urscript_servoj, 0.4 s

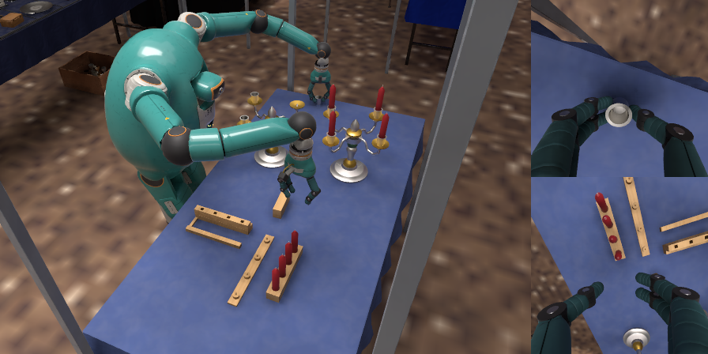R joints 77 77 -61 82 -85 94 52, 498 -412 1011, 0 0 -100, -87 49 0, 43, tips 0 -31 145, 12 30 147, -12 30 146. L joints 66 64 -79 57 -83 67 5, 518 474 789, 0 0 -100, 100 0 0, 20, tips 0 20 144, 12 -17 146, -12 -17 146. Torso joints 486. Base. Camera 550 -1329 1883, -12 74 -66, 99 14 -2
servoj([1.3485, 1.3458, -1.0669, 1.4359, -1.4917, 1.6333, 0.9153]) # right
rq_move(167) # right
set_thumb([0.000, -0.031, 0.145]) # right
set_index([0.012, 0.030, 0.147]) # right
set_middle([-0.012, 0.030, 0.146]) # right
servoj([1.1582, 1.1143, -1.3745, 0.9906, -1.4489, 1.1653, 0.0952]) # left
rq_move(215) # left
set_thumb([0.000, 0.020, 0.144]) # left
set_index([0.012, -0.017, 0.146]) # left
set_middle([-0.012, -0.017, 0.146]) # left
set_torso([0.486])
set_base([0.000, 0.000, 0.0000])

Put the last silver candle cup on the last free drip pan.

rq_move(166) # right
set_thumb([0.000, -0.030, 0.145]) # right
set_index([0.012, 0.031, 0.147]) # right
servoj([1.1603, 1.1178, -1.3740, 0.9953, -1.4490, 1.1682, 0.0972]) # left
rq_move(245) # left
set_thumb([0.000, -0.003, 0.134]) # left
set_index([0.012, 0.002, 0.139]) # left
set_middle([-0.012, 0.001, 0.139]) # left
set_base([0.000, 0.000, 0.0003])
